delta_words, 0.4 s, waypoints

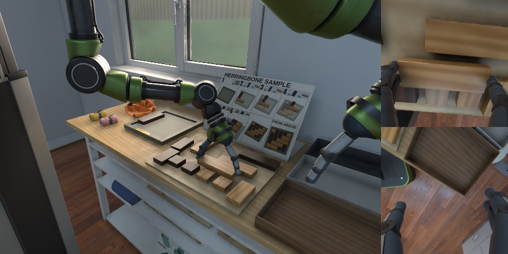R 297 261 343, 0 100 0, 100 0 -6, 126, tips 0 -75 146, 12 74 147, -12 74 147. L 91 445 668, -1 100 1, 75 1 -66, 126, tips 0 79 143, 12 -78 144, -12 -78 145. Base. Camera 1269, 0 42 91, 100 1 0

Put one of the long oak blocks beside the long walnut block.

R right 0 L left 35 up 21 away 38 tipaway 0 close 1t500483506i500512505m500512505 B500500500
